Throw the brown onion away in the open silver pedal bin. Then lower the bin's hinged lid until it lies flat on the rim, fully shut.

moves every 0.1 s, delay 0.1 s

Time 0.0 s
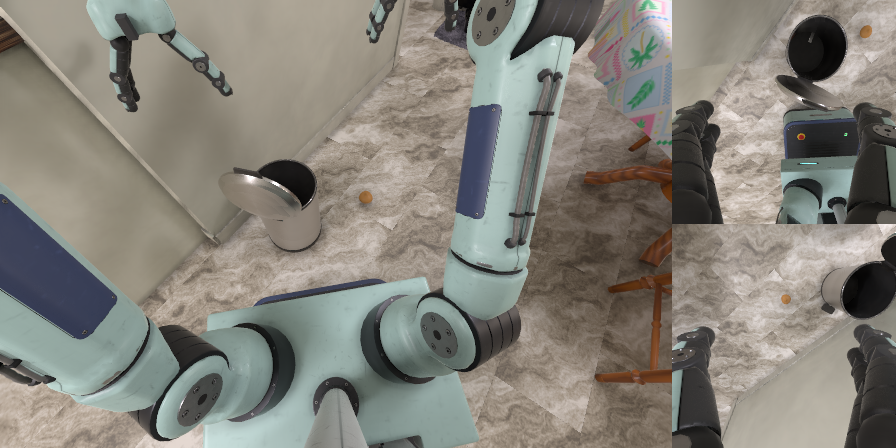C563 R542586420500600500401500483152t500408677i515590678m485590678e552542335 L419592371500600500599500517152t500592677i515409678m485409678e420523282

hold
R500502500
R500506500
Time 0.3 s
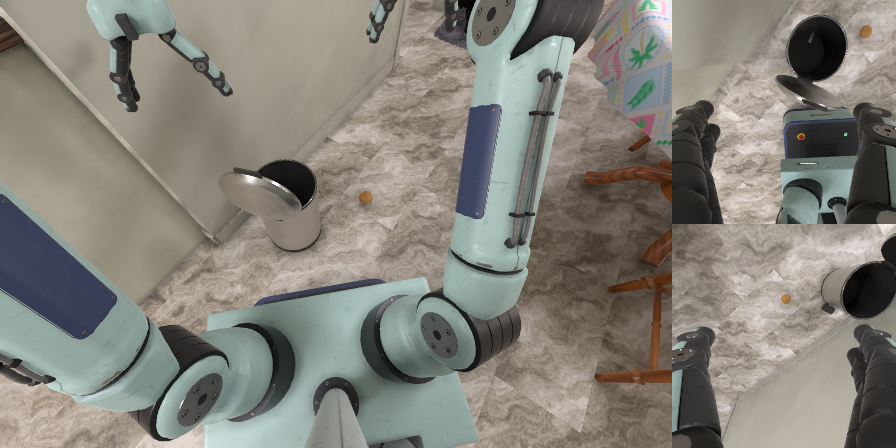C563 R542586420500600500401500483152t500408677i515590678m485590678e552542335 L419592371500600500599500517152t500592677i515409678m485409678e420523282

R500512500t500502501i500499501m500499501
R499518500501500500500t500505502i500496501m500496501
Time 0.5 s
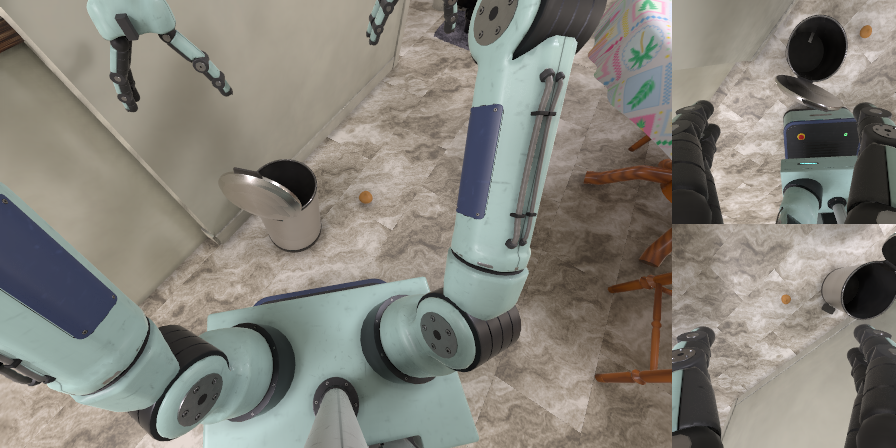C563 R542588420500600500401500483152t500408677i515590678m485590678e552542335 L419592371500600500599500517152t500592677i515409678m485409678e420523282

R499525501t500501500i500499500m500499500
R499532501501500500500t500503501i500497501m500497501
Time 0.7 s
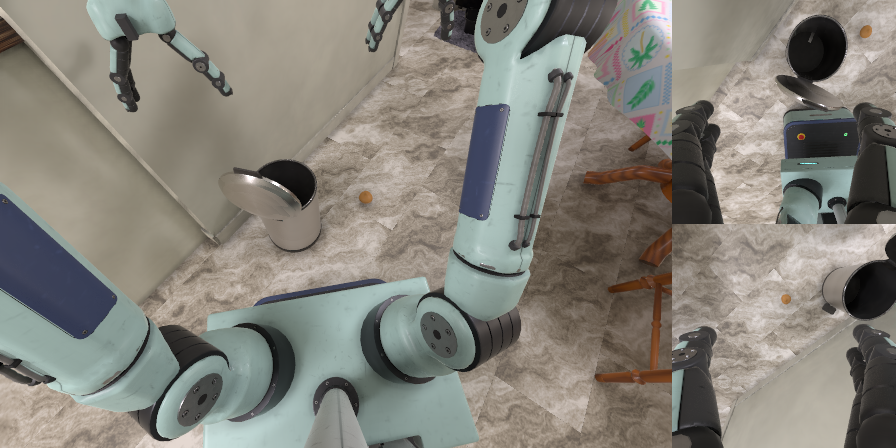C563 R541592420500600501401500483152t500411678i515588679m485588679e553541334 L419592371500600500599500517152t500592677i515409678m485409678e420523282

R499540501502500501500t500499499i500501499m500501499
R499546501
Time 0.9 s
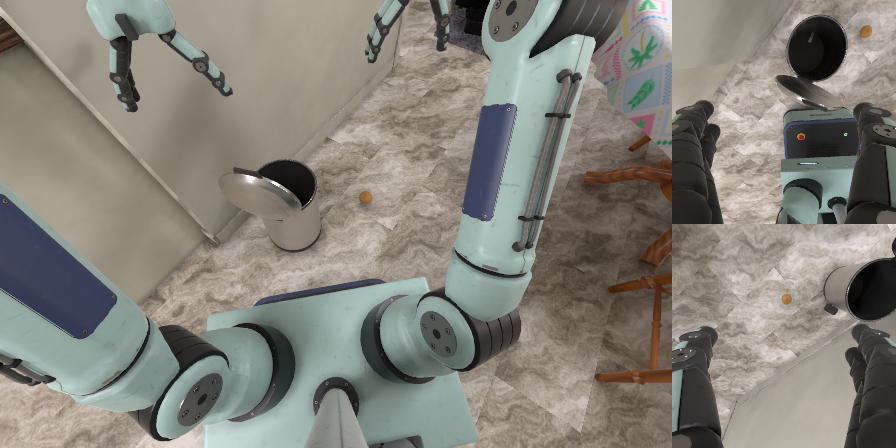C563 R541600420500600501401500483152t500411678i515588679m485588679e555540333 L419592371500600500599500517152t500592677i515409678m485409678e420523282

R499549502502500501500t500507503i500495502m500495502
R498549503502500500500t500500499i500500499m500500499
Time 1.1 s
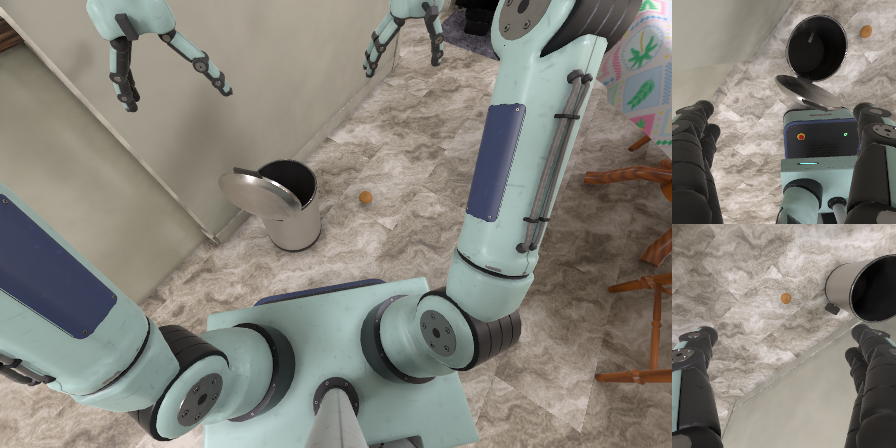C563 R541610421500600502401500483152t500411677i515588679m485588679e557539332 L419592371500600500599500517152t500592677i515409678m485409678e420523282

R497547502503500500500t500503499i500497499m500497499
R498548503503500501500t500499498
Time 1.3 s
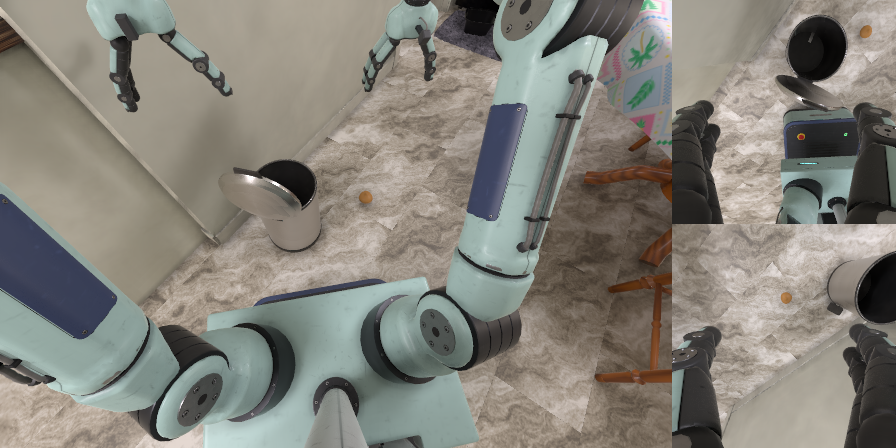C563 R540620421500600503401500483149t500414678i515585679m485585679e558540332 L419592371500600500599500517152t500592677i515409678m485409678e420523282

R499548503t500502499i500497499m500497499
R499549502502500501500t500501500i500498500m500498500
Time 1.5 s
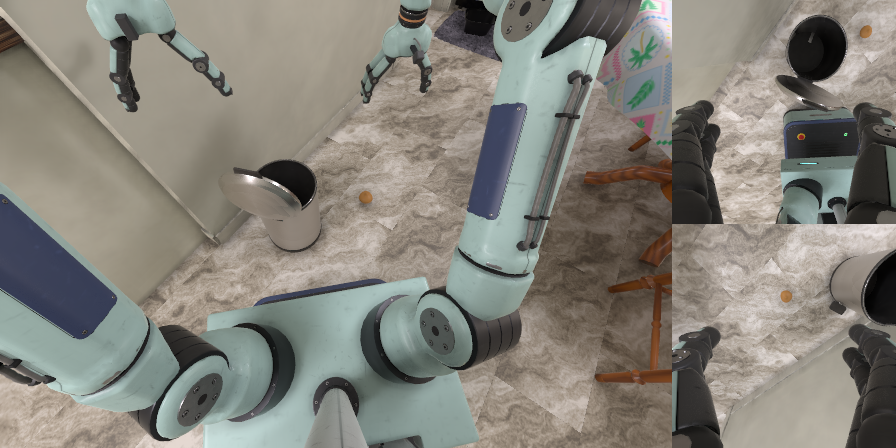C563 R540630422499600505401500483147t500414677i515584678m485584678e559541333 L419592371500600500599500517152t500592677i515409678m485409678e420523282

R499549501t500510502i500492502m500492502
R500549502503500500500t500502500i500497500m500497500
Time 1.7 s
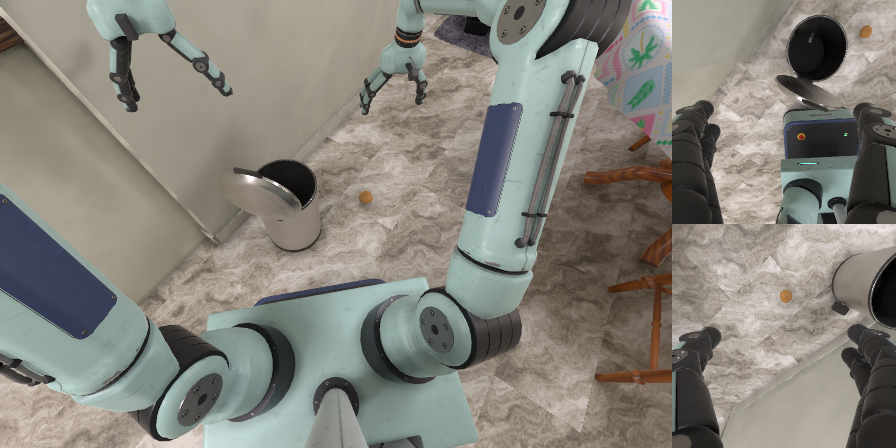C563 R540638422499600505401500483145t500415677i515583678m485583678e560543335 L419592371500600500599500517152t500592677i515409678m485409678e420523282

R500550502t500503499i500497500m500497500
R499549502503499501500t500498500
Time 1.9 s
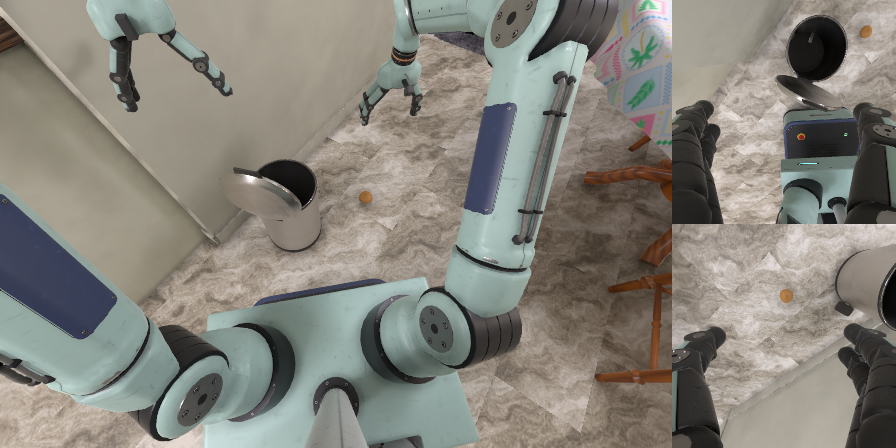C563 R540651423499600507401500483136t500420678i515578679m485578679e560546338 L419592371500600500599500517152t500592677i515409678m485409678e420523282

R498550502t500508501i500494501m500494501
R498550503502500501500t500499500i500499500m500499500
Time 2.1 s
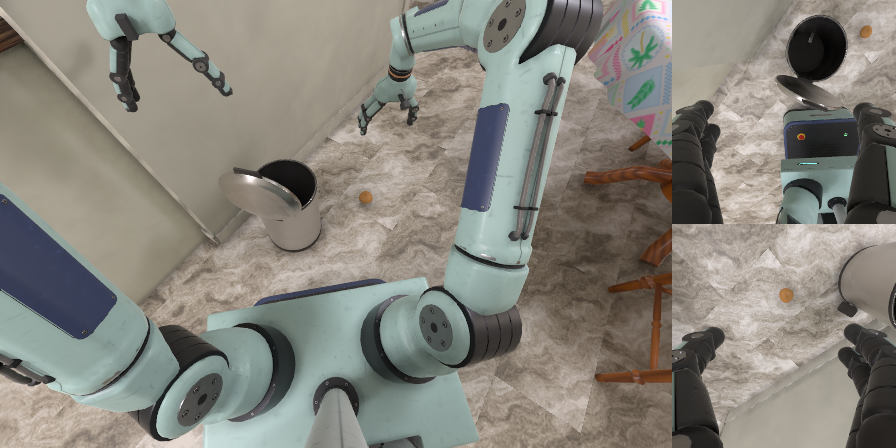C563 R540662423498600509402500483137t500419677i515578678m485578678e560549341 L419592371500600500599500517152t500592677i515409678m485409678e420523282

R497549504502500500500t500502499i500497500m500497500
R499549502503500500500t500499499i500501499m500501499
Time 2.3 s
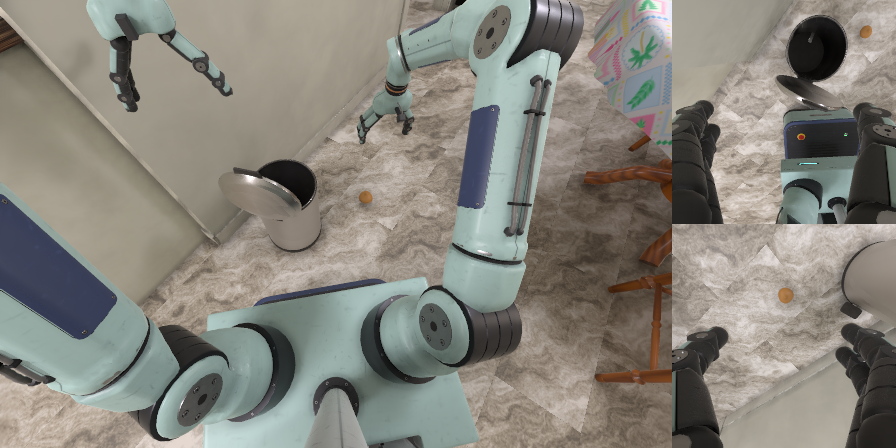C563 R539672424498600509401500483131t500422678i515576679m485576679e560553345 L419592371500600500599500517152t500592677i515409678m485409678e420523282

R499549501t500509501i500494501m500494501
R498549501502500501500t500501499i500499499m500499499
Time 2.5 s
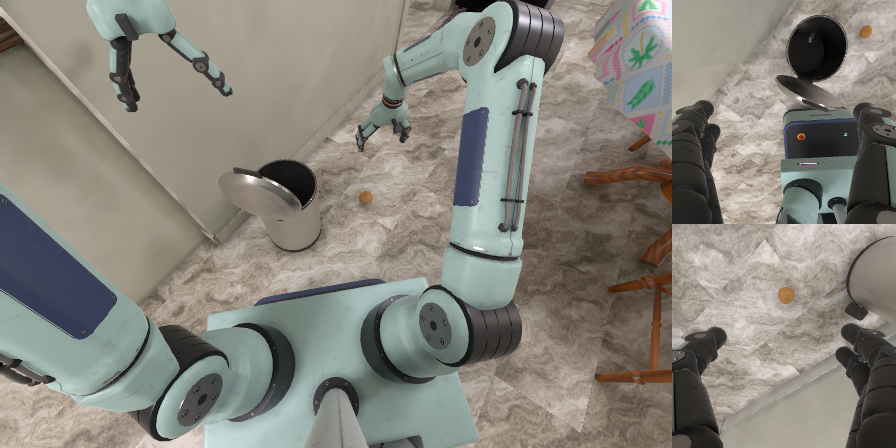C563 R539680424498599510402500483131t500422677i515575679m485575679e559558348 L419592371500600500599500517152t500592677i515409678m485409678e420523282

R497549502502500501500t500503499i500497499m500497499
R499549503503500500500t500502500i500499500m500499500
